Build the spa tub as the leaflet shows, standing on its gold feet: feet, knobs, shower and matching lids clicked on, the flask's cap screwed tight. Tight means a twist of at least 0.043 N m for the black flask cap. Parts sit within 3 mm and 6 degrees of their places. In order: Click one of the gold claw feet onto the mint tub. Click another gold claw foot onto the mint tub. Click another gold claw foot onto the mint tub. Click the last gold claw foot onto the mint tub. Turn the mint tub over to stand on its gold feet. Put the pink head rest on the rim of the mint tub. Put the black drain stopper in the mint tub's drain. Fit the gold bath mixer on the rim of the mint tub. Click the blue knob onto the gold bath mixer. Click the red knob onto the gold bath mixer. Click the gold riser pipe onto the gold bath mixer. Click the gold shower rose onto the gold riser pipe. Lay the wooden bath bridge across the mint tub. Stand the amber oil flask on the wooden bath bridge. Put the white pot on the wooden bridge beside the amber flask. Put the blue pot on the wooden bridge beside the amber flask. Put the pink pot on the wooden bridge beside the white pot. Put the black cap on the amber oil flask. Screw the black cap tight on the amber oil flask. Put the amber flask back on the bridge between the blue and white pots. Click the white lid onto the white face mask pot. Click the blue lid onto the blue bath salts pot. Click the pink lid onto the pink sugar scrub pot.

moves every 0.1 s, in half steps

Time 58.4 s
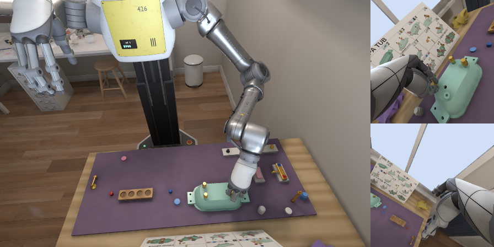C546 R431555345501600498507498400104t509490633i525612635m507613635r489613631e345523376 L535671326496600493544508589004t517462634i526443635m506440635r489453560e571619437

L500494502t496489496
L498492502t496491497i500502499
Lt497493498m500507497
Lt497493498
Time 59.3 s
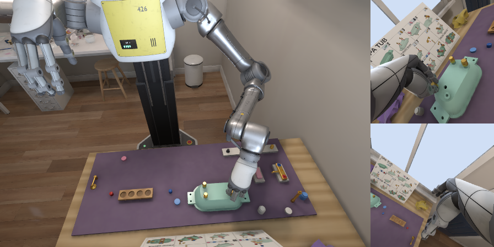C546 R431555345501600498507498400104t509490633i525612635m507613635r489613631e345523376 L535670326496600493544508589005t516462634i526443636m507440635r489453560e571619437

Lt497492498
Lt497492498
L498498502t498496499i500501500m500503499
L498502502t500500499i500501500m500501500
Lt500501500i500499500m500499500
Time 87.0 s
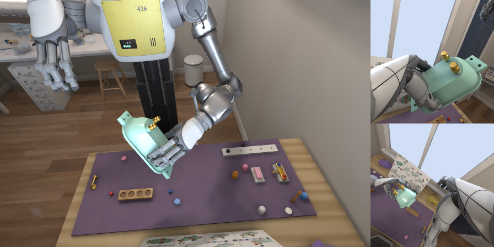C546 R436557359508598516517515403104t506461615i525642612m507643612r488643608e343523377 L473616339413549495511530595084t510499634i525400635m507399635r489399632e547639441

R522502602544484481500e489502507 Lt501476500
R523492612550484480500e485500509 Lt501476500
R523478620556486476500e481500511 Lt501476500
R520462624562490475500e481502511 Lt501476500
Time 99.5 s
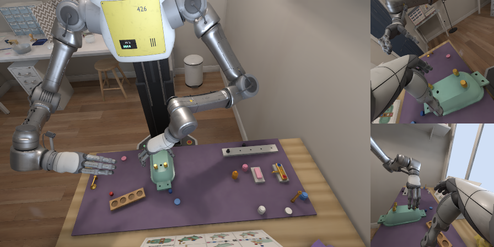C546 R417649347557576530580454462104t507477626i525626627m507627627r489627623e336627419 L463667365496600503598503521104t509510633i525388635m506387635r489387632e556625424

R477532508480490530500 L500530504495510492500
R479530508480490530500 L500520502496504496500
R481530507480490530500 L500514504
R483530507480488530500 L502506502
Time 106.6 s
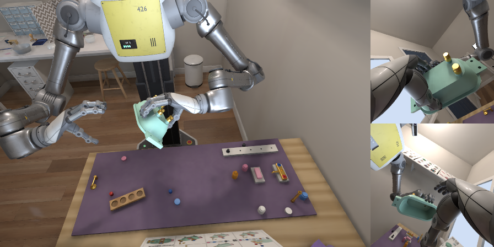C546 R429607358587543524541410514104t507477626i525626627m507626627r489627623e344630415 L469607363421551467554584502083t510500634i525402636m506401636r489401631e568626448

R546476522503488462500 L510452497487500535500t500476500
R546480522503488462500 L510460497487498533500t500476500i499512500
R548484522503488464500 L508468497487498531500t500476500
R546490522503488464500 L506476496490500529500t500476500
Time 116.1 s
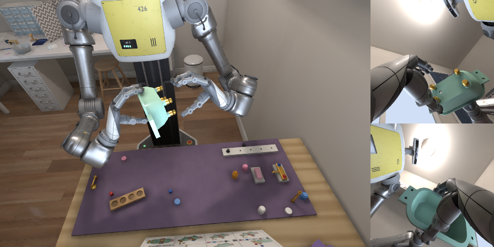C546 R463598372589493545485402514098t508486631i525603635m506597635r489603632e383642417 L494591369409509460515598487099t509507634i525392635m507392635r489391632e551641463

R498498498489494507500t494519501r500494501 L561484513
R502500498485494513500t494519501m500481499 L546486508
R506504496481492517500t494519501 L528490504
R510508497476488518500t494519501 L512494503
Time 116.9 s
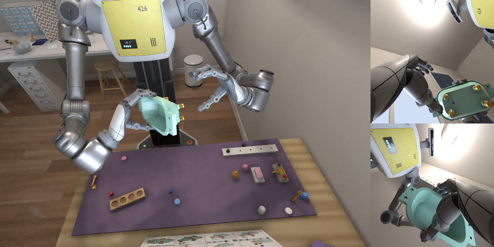C546 R468605370578530554505409542098t508486631i526603635m507598636r489603632e378628397 L505589370409509461515598487099t509507634i525392635m507392635r489391632e556638465

R524530498472488524500t494520501
R524534498472486524500t494520501
R524536498472488524500t494520501
R524538500472488524500t494520501r501495500
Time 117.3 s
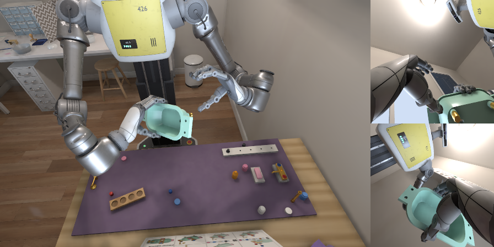C546 R473615369566553553515422560098t508486631i526603635m507598636r489604632e382620389 L506589370409508461515598487099t509507634i525392635m507392635r489391632e556638465

R522542500472488524500t494520501m499481498e513454459
R522546502472488522500t494520501e509450459
R520550500472488522500t494520501e519460467
R518552501472488524500t494520501e528468476
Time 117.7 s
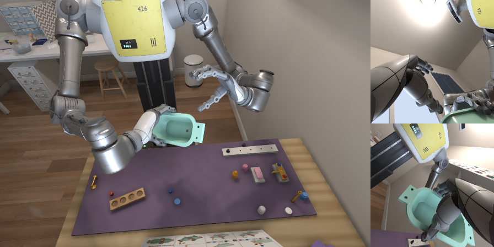C546 R477627368550574546521438576098t508486631i526603635m507598636r490604632e385612381 L505589370409509461515598487099t509507634i525392635m507392635r489391632e556639465

R518552501472488524500t494520501e524462474
R516554501472488522500t494520501e522460474
R512558501472488522500t494520501e526466478
R510558503472488524500t494520501r500494501e528462478
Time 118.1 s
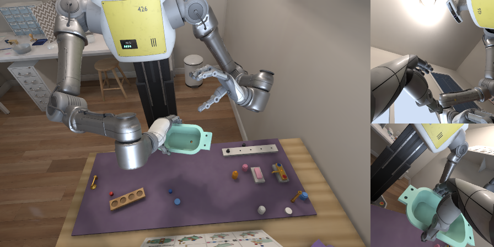C546 R480640367531589533522459588098t508486631i526603635m507598636r490604632e390605376 L506589370408508461515598487099t509507634i525392635m507392635r489391632e556639465

R509560507472488524500t494520501m500482498e531468484
R507562507472488522500t494520501e537482493
R507564507472486522500t494520501r500495501
R506560506474488522500t494520501
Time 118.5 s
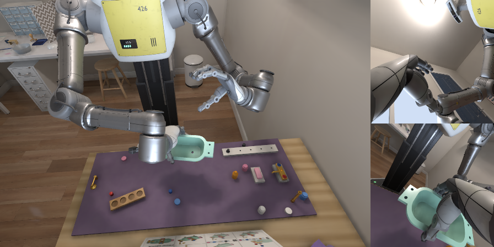C546 R481655366512598517518481597098t508486631i526603635m508598636r490604632e398600375 L506589370408508461515598487099t509507634i525392635m507392635r489391632e556638465

R506556506476490520500t494520501
R502550506481492515500t494520501r500496500
R500540504487494509500t494520501
R498530504t494520501
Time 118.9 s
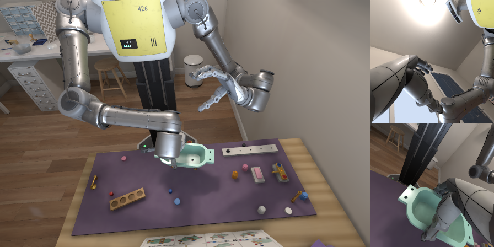C546 R481667366499600504513496599098t508487631i526603635m508598636r490604632e404601376 L506589370408508461515598487099t509507634i525392635m507392635r489391632e556638465

R498522504t494520501r500494501
R498512504498500498500t494520501
R498506502t495520501
Rt495520501r500495501
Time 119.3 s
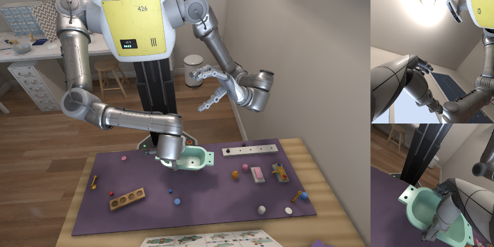C546 R481671366499600503513497599098t508486631i526603635m508598636r490604632e405603377 L506589370408509461515598487099t509507634i525392635m507392635r489391632e556638465

Rt495520501
Rt495520501
Rt495520501r500496500
R498496502500500500500t495520501
Rt495520501
Rt495520501m499482498r500495501
Rt495520501
Rt495520501
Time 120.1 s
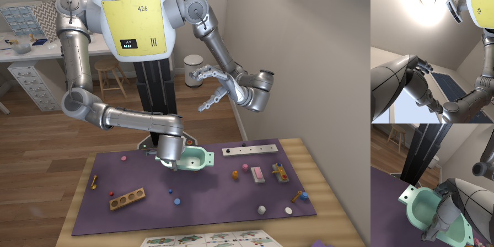C546 R481671366499600503513497599098t508487631i526603635m507598636r490604632e405603377 L506589370408508461515598487099t509507634i525392635m507392635r489391632e556638465

Rt495520501 L496498502
Rt495520501r500496500
Rt495520501
Rt495520501
Rt495520501r500495501
Rt495520501
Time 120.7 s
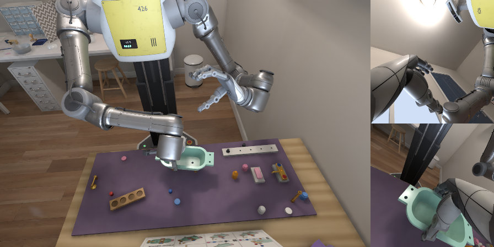C546 R481671366499600503513497599098t508487631i526603635m507598636r490604632e405603377 L505589370408508461515598487099t509507634i525392635m507392635r489391632e556638465

R498502502496500500500t495520501
R498508502494500500500t495520501
R498510504494500498500t495520501r500496500
R498510504494500498500t495520501
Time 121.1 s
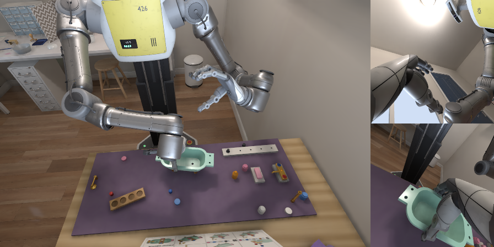C546 R481673366499600500513500599098t508487631i526603635m507598636r490604632e405604378 L505589370408508461515598487099t509507634i525392635m507392635r489391632e556638465

R498510502t495520501
R498508502t495520501r500495501
R498504502t495520501
R498502502t495520501
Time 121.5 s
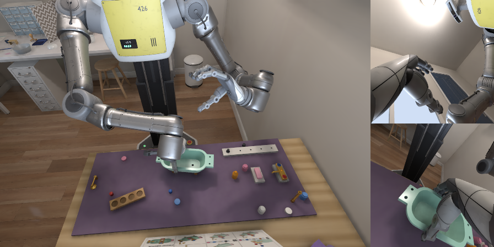C546 R481675366499600498513502599098t508487631i526603635m507598636r490604632e405605378 L505589370408508461515598487099t509507634i525392635m507392635r489391632e556638465

R498502502t495520501i498479501
Rt495520501r500496500 L496498504
Rt495520501
R498498502t495520501
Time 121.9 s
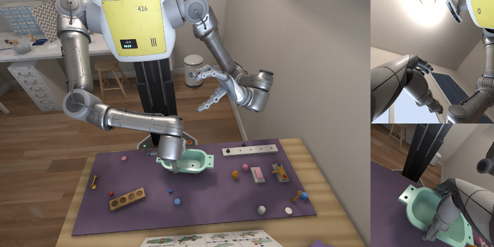C546 R481676366500600498513502599099t508486631i526603635m507598636r490604632e405605379 L505589370408508461515598487099t509507634i525392635m507392635r489391632e556638465

Rt495520501r500495501
Rt495520501
Rt496514502i499484502m499486499r500496500
Rt499505501i500495501m500495500r500499500
Rt500500499i500501500m500500501r500501500
Rm500501500
Rt500500499r500501500
Rt500499500i500500501m500500499r500501500
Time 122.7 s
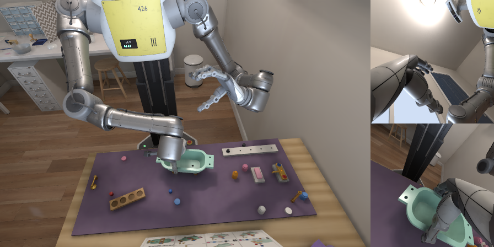C546 R481676366500600498513502599102t508484629i526606634m507600636r490606632e405605379 L505589370408508461515598487099t509507634i525392635m507392635r489391632e556638465

Rt500497499i500502501m500502500r500503500
Rt499494497i499507500m500509500r500509498
Rt499489495i499514496m500517498r499512496
Rt499488495i499516493m499518495r499514494
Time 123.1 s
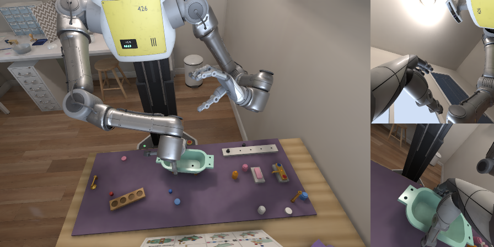C546 R481676366500600498513502599104t507476627i525617633m507613635r489616629e405605379 L505589370408508461515598487099t509507634i525392635m507392635r489391632e556638465

Rt499492495i500512493m499514493r499509495
Rt500496498i500505496m499509494r500507496
Rt500499500
Rt500501502
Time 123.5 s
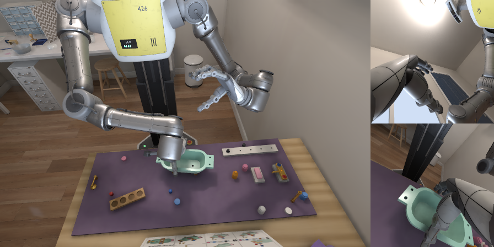C546 R481676366500600498513502599104t506471624i525624628m506624628r489625625e405605379 L505589370408508461515598487099t509507634i525392635m507392635r489391632e556638465

Rt500502501
Rt500499499
Rt500498498
R498494504t500502500
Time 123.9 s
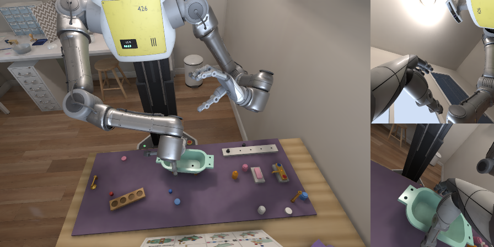C546 R481676366500600498513502599104t507474626i525624628m506625628r489625625e405605379 L505589370408508461515598487099t509507634i525392635m507392635r489391632e556638465

R498488504t500503501
R498480502t500503501
R498478502
R498486502t500502500
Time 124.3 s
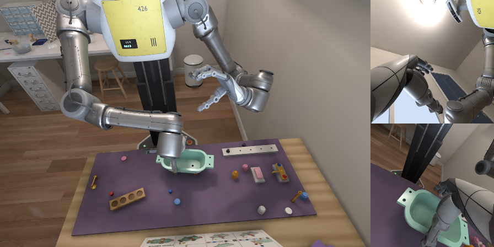C546 R481672366500600498513502599104t507477627i525624628m506625628r489625625e404604378 L505589370408508461515598487099t509507634i525392635m507392635r489391632e556638465

R498494502
hold
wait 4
R498500502
hold
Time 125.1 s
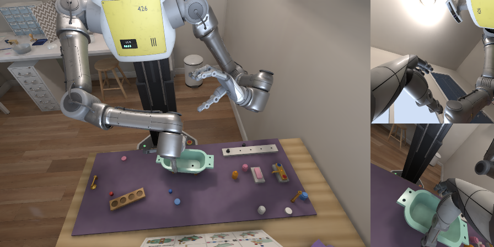C546 R481672366500600498513502599104t507478627i525624628m506625628r489625625e404604378 L505589370408508461515598487099t509507634i525392635m507392635r489391632e556638465

hold
hold
R498494502e504490496 L498492502
R498480502e504476496 L498480502e504482494
R498464502e504464498 L498464502e504466496
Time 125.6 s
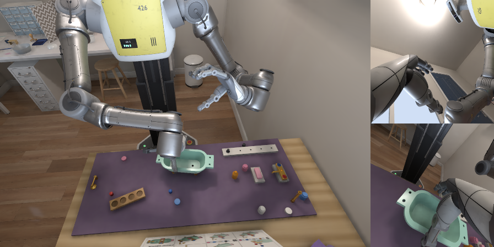C546 R481671366500600498513502599104t507478627i525624628m506625628r489625625e404602377 L505588370408508461515598487099t509507634i525392635m507392635r489391632e556637465

R498452502e504456498 L498452504e502458494
R498448502e504456498 L496450504e500458494
R498454502e504458500 L496456504e500458494
R498468502e508462503 L498466502e496460498
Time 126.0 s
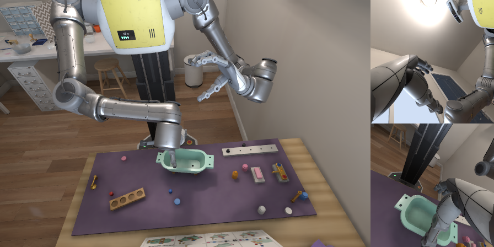C546 R481660366500600498513502599104t507478627i525624628m506625628r489625625e403592377 L505577370408509461515598487099t509507634i525392635m507392635r489391632e557628464

R498486502e508478503 Le496478498
hold
R498498502
hold
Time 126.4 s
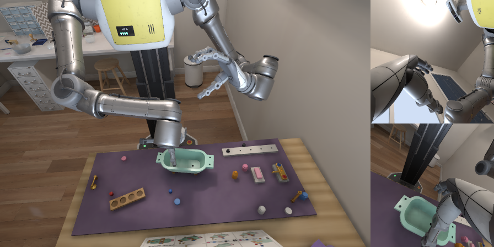C546 R481659366500600498513502599104t507478627i525624628m506625628r489625625e404590377 L505575370408508461515598487099t509507634i525392635m507392635r489391632e556625465

hold
hold
Li499499500m499506500r500501500
Lt500501500i496498500m498530493r499521499
Lt500503500i493497499m499554470r499553482
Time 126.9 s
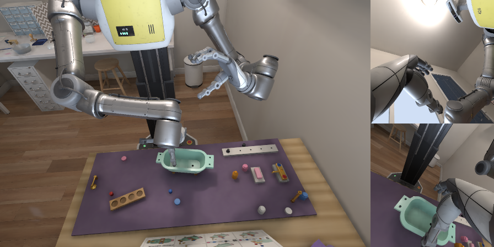C546 R481659366500600498513502599104t507478627i525624628m506625628r489625625e404590377 L505575370408508461515598487095t509507633i524390635m506402634r488396632e556625465

Li493498499m501551453r500560455
Lm503528459r501539447
Lt500501500i498498499m502508478r501514464
Lm500503492r501502486
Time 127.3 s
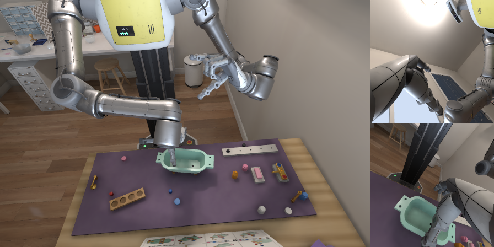C546 R481659366500600498513502599104t507478627i525624628m506625628r489625625e404590377 L505575370408508461515598487073t509510633i517389635m507453586r488456579e556625465

Lm500500494r501501493
R496496502 Lr501500495
R494490502
R486482503
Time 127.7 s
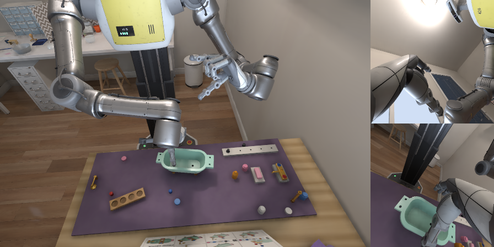C546 R481658366500600498513502599104t507478627i525624628m506625628r489625625e403589377 L505575370408508461515598487072t509510633i517391635m507453580r489457572e556625465

R468478503
R447482506502500500500
R429492506
R417500509
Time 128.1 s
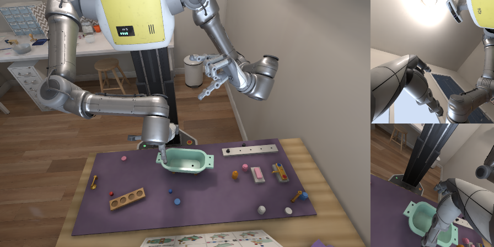C546 R471655366500600498513502599104t507478627i525624628m506625628r489625625e392590376 L505575370408508461515598487073t509510633i517391635m507453580r490457572e556625465

R409506509502500502500
R403512508504500502500
R403516508
R401518510
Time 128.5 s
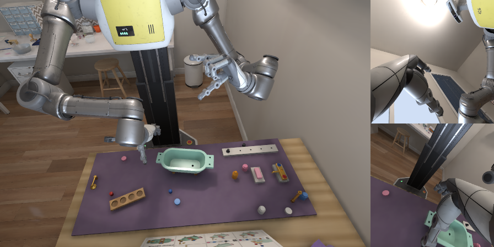C546 R451657368499600499513501599104t507478627i525624628m506625628r489625625e373592378 L505575370408508461515598487073t509510633i517391635m507453580r490457572e556625465

R401520510502500500500
R403524508504500500500
R415524507
R431524505
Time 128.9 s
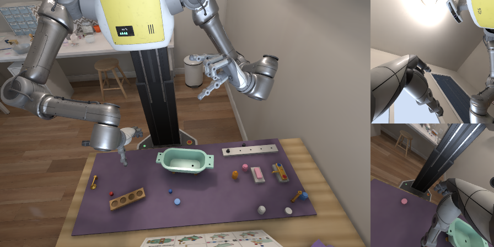C546 R431662370500600501513499599104t507478627i525624628m506625628r489625625e356593383 L505575370408509461515598487073t509510633i517391635m507453580r490457572e556625465

R454520504
R470516504502500502500
R484508503
hold
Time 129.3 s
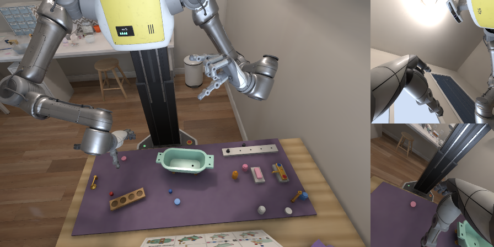C546 R423666370499600502513498599104t507478627i525624628m506625628r489625625e351594386 L505575370409509461515598487073t509510633i517391635m507453580r490457572e556625465

hold
hold
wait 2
L498504500502500498500
L497518492508500495500e502496496
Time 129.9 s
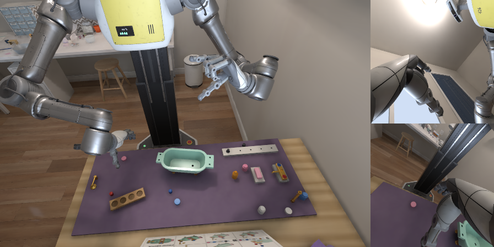C546 R423666370499600502513498599104t507478627i525624628m506625628r489625625e351594386 L505576370409509461515598488073t509510633i517391635m507453580r490457572e556625465

L495538484517500489500e502496496
L496560474528498482500e506494496
L501580466538496477500e512492497
L505600462546494474500e516490497
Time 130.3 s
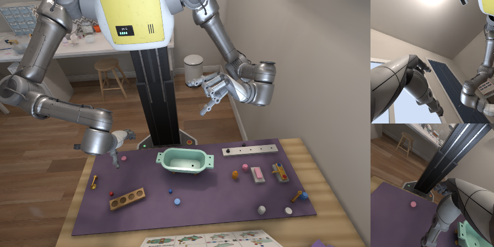C546 R423666370499600502513498599104t507478627i525624628m506625628r489625625e351593386 L505592363412530464528595511073t509510633i517391635m507453580r490457572e557624465

L515616461555490470500e518488497
L527630462559486467500e520486500
L539640465563480463500e524484500
L554644472563474461500e526482500
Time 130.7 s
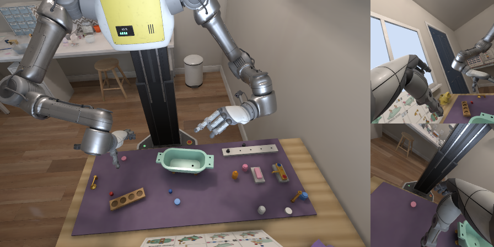C546 R423666370499600502513498599104t507478627i525624628m506625628r489625625e351594386 L512622355426563477545572554073t509510633i517391635m507453580r490457572e561622465

L570642479561468459500e526482502
L581636486558462456500e524480502
L593624493554458456500
L600608498546454457500
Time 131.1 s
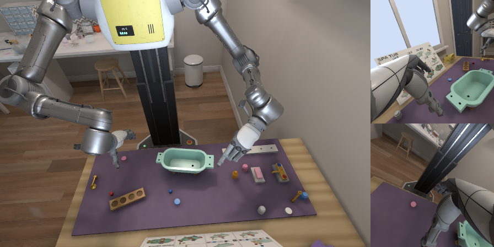C546 R423666370499600502513498599104t507478627i525624628m506625628r489625625e351593386 L532652352452587493540529587073t509510633i517391635m507453580r490457572e566617465

L602590502536454457500e520484502
L598574506527456458500e520484502
L594556505519460461500e516486501
L584540507511466465500e514488501
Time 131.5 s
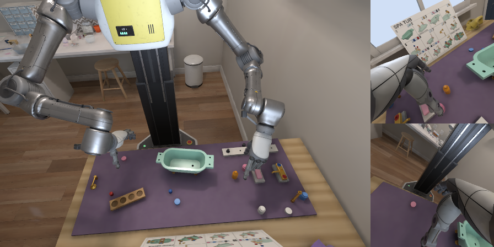C546 R423666370499600502513498599104t507478627i525624628m506625628r489625625e351594386 L554668353478598500515503599073t509510633i517391635m507453580r490457572e570614466

L572528506507470466500e512488501
L558518505504476472500e508492499
L544510503500482478500e506494498
L532504503499486484500e504496498
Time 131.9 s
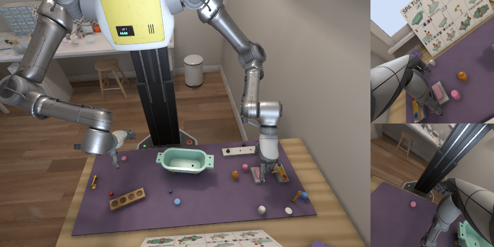C546 R423666370499600502513498599104t507478627i525624628m506625628r489625625e351594386 L565671354494600501500499600073t509510633i517391635m507453580r490457572e573612466

L520500504499492490500e502498498
L508500503e500500498
Le498500496
L498498502500500498500
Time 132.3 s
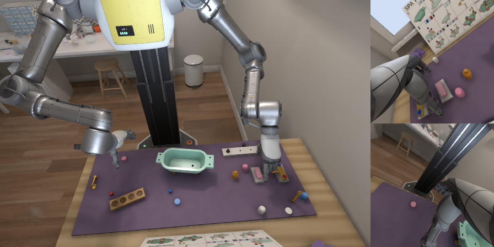C546 R423666370499600502513498599104t507478627i525624628m506625628r489625625e351594386 L568672354499600500496500600073t509510633i517391635m507453580r490457572e573611467

hold
Lt501497501i500499500
L498498502t501494501i500503500
L498500502t502491501i500507500
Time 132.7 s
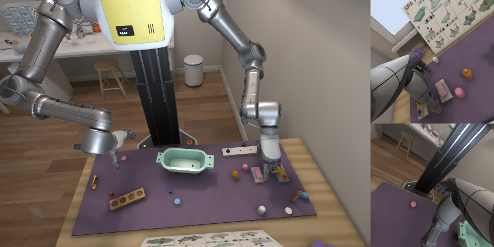C546 R423666370499600502513498599104t507478627i525624628m506625628r489625625e351593386 L568672354499600500496499600067t509506634i517393635m507453580r490457572e573611467

L498502502t502490500i500509500
L498504502t502490500i500509500
L498506502t502490500
L498508502t501496500i500505500
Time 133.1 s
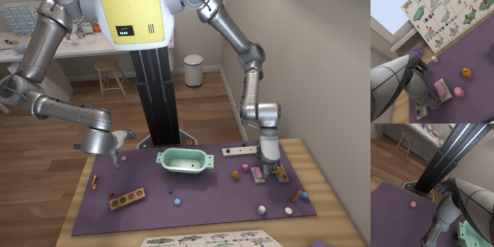C546 R423666370499600502513498599104t507478627i525624628m506625628r489625625e351593386 L568674354499600501496499600051t511495634i517403635m507453580r490457572e573612467

L498508502t501496500i500505500
L498506502t500497500i500505500r500499499
L498504502t500501500i499500500
L498504500t500499500i500502500
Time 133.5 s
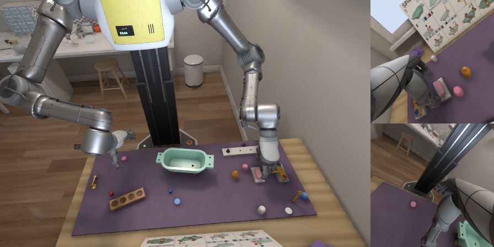C546 R423666370499600502513498599104t507478627i525624628m506625628r489625625e351593386 L568676354499600501496499600046t512492634i516407635m507453580r490456571e572612466

L498504500i499500500
Lt500499500r500500501
L500500502i500499500
hold
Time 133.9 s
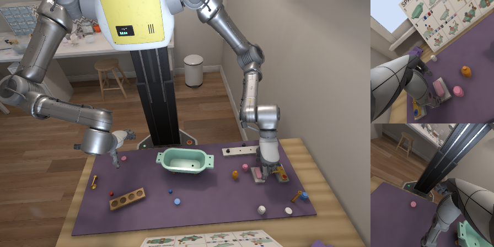C546 R423666370499600502513498599104t507478627i525624628m506625628r489625625e351593386 L568676354499600501496499600045t512491634i516408635m507453580r490456571e572613466

hold
L498510504498496500500
L500524504498494500500
L500528502
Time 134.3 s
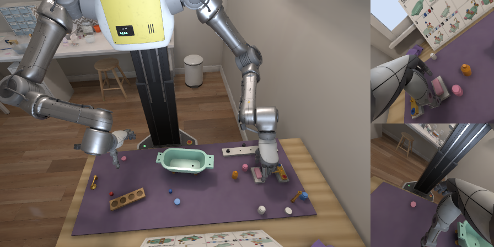C546 R423666370499600502513498599104t507478627i525624628m506625628r489625625e351594386 L568679354499600500494500600045t512491634i516407635m507453580r490456572e570615467

L498522502
L498516502500500498500
L500510502
L500506502
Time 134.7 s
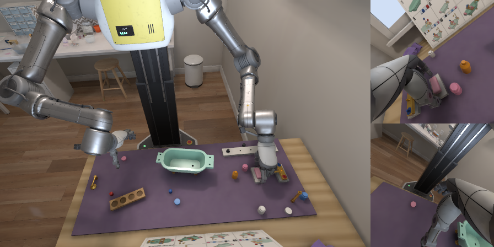C546 R423666370499600502513498599104t507478627i525624628m506625628r489625625e351593386 L569684354500600500494500600045t512491634i516407635m507453580r490456572e568616466

L498502502
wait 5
Lt500499500i500503500
Lt500497500i500505500
hold
